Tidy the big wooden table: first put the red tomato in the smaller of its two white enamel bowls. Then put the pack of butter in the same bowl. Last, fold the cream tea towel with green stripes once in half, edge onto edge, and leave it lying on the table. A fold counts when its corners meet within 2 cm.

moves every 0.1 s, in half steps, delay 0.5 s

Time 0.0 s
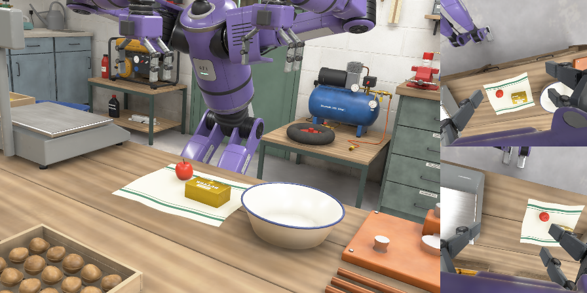C518 R448550545500600500583500445128e393500608 L534538543500600500583500445128e605499584

hold
R500506500 L500504500e499512496
R500518500e498532493 L500516500e498534489
R500532500e495556490 L501530498e497556484
R501544498e495564490 L499542497e498568482
R498552499e495566490 L500550500e498566487
R500548500e495560490 L500550500e498560489
R500538500e496550492 L500540500501500498500e498554489
R500532500e498542493 L500532500e495548490
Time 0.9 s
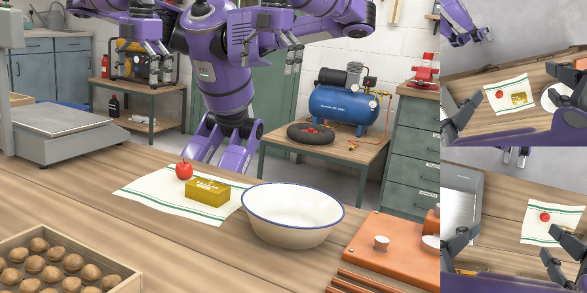C518 R448553546500600500583500445128e393503608 L534540543500600500583500445128e605502583

R500538500e496548492 L500538500e497554491
R500540500e496552492 L500540500e497558491
R500544500e497554491 L498544499e498562489
R500538500e496548492 L500538500e497556491
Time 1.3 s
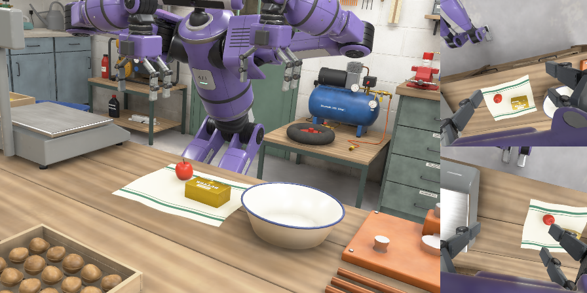C518 R448563545500600500583500445128e391518606 L534551543500600500583500445128e604517580

R500538500e497548491 L500538500e497558491
R500540500e495554490 L502540501e496562488
R500534500e498552489 L500536500e497556491
R500520500e499538491 L500522500e497538495
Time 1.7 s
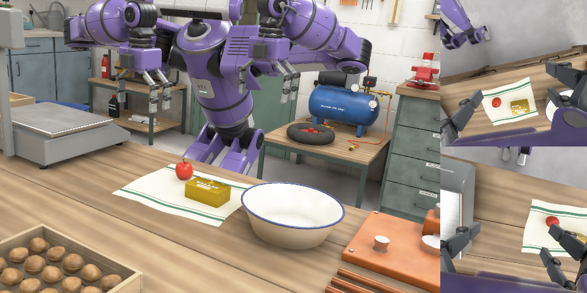C518 R448572545500600500583500445128e390528604 L534559543501600500583499445128e604528578

Re499516496 L501508503499500502500
hold
L500500500
hold
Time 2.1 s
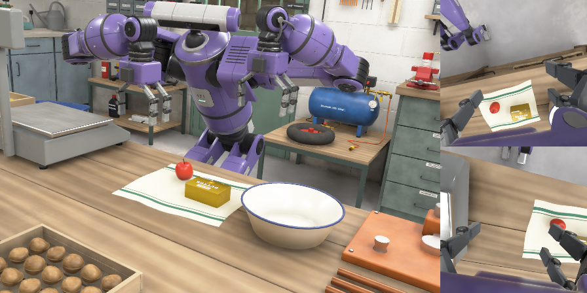C518 R448581545500600500583500445128e389540602 L534568543501600500583499445128e603542575

hold
R497500501500506500460 L487504496501504498460
R494498504500514500460e494488506 L471506492500510500460
R485498506500520500460e487472515 L450510485500516500460
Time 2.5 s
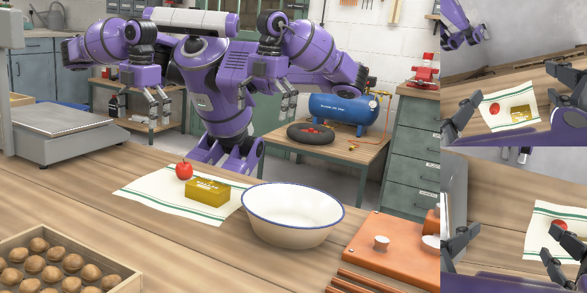C518 R448582546500600500583500445128e389545601 L535570543500600499583500445128e603547575

R481496506500528500500e482462521 L435514480500520500500
R481494506501532498460e485464520 L425516477500524500500
R482494509501532498460e486480516 L422516476499526502460
R482496509500532500471e487494513 L420516475499526502472
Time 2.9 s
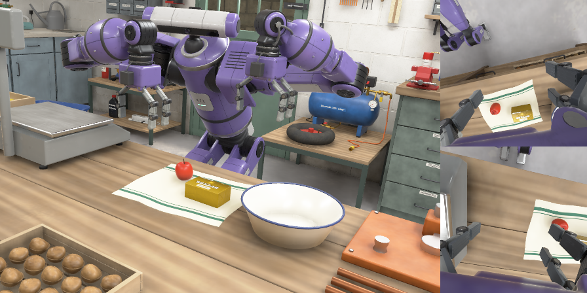C518 R448582546500600500581500442128e389545601 L532570542500600500582500443128e602546574

R480496508500532500500e487494513 L420516475499526502500
R478496508500532500500 L420518475499526502500
R480496508500532500500 L420518475499526502500
R483492507500532500500 L420520475497526501500
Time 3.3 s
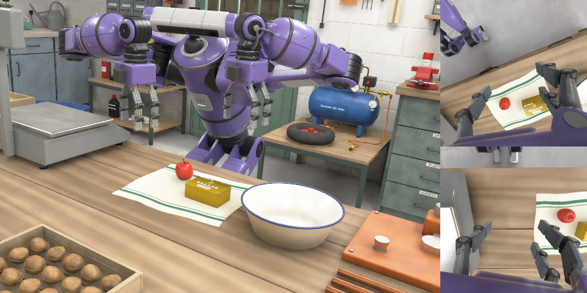C518 R444581547500600500567500426087e386537605 L518574537501600501572500430090e594539567

R483494507500532500500 L424528476497524501500
R483496507500530500500 L433536480499522502500
R483496507500528500500 L446542484499518502500
R485496506500522500500 L468538489499510502500
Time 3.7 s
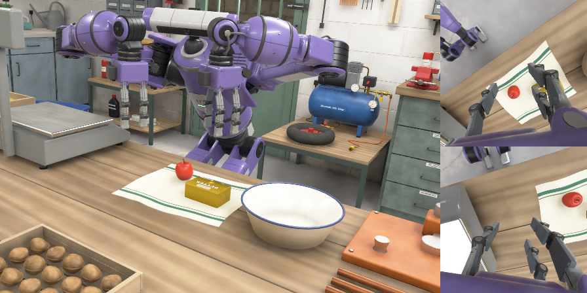C518 R439580549500600500546500411065e382536608 L500577532501600501556501417073e581530558

R492498504500516500500 L487530496
R497500501 L498516499
hold
hold
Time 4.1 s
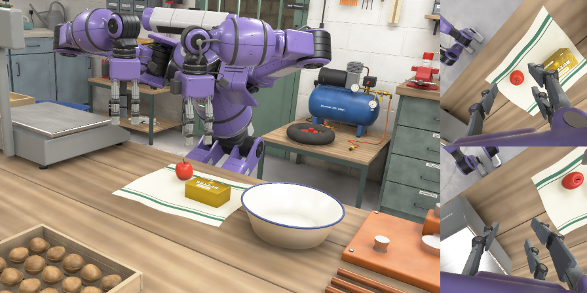C518 R435579550500600500523500403065e380535611 L485584527501600501541501409073e566524552

L500500500
R500500500 L500502500
L499516497
L499532496498502499500
